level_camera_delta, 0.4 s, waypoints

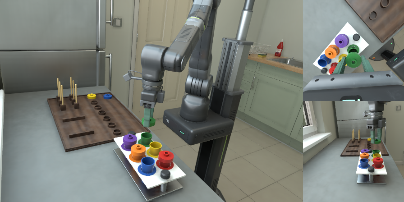R 24 369 706, 0 100 0, 20 0 98, 47. Base. Camera 523, 4 39 92, 100 -9 0

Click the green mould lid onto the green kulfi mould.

R499515500500500500490 B500500500
